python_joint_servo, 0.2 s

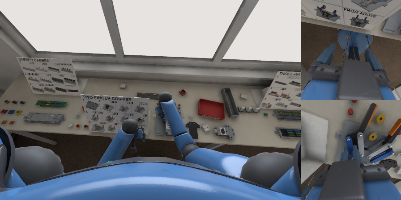R joints -20 10 87 0 -96 -8, 471 -74 63, 0 0 -100, 46 -89 0, 15. L joints -30 -19 124 0 -106 28, 283 98 112, 0 0 -100, -4 -100 0, 94. Torso joints 776. Base. Camera 98 2 886, 51 1 -86, 2 -100 0
right.servo_j([-0.346, 0.166, 1.515, 0.003, -1.683, -0.132])
right.gripper.move(0.015)
left.servo_j([-0.525, -0.328, 2.173, 0.003, -1.843, 0.482])
left.gripper.move(0.094)
torso.move(0.776)
base.move(0.000, 0.000, 0.000)

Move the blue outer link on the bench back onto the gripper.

right.servo_j([-0.347, 0.164, 1.502, 0.003, -1.667, -0.132])
right.gripper.move(0.009)
